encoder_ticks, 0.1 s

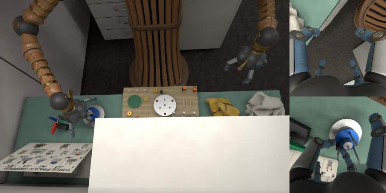R joints 72 65 -104 101 62 -82 -30, 604 -418 78, 0 0 -100, 44 90 0, 22, tips 0 -21 179, 122 0 174, 0 21 179, -124 0 173. L joints -59 -55 67 130 50 -97 104, 340 499 109, 0 0 -100, -1 -100 0, 150, tips 0 85 179, 85 0 179, 0 -84 179, -84 0 179. Torso joints 498. Base. Camera 861 50 1125, -33 -10 -94, -1 99 -10
2870,2786,867,3192,2758,1117,1702,22,0,-21,179,122,0,174,0,21,179,-124,0,173,1375,1419,2813,3529,2614,944,3226,150,0,85,179,85,0,179,0,-84,179,-84,0,179,498,0,0,2048

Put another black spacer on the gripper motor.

2870,2786,867,3192,2759,1117,1702,26,0,-23,179,141,0,162,0,23,179,-139,0,163,1375,1419,2813,3529,2614,944,3226,150,0,85,179,84,0,179,0,-85,179,-85,0,179,498,0,0,2048
